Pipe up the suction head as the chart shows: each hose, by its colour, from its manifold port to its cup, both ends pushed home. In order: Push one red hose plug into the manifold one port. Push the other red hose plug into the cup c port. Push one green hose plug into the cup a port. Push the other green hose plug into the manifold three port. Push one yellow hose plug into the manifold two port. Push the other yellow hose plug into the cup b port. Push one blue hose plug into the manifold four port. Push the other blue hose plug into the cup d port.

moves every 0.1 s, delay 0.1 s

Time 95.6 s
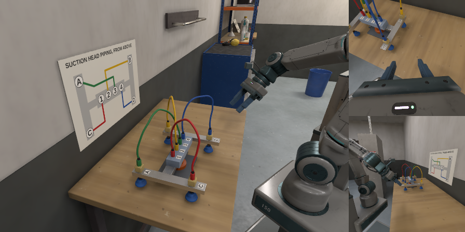C528 R562592451436576490485500599059e640519383

done
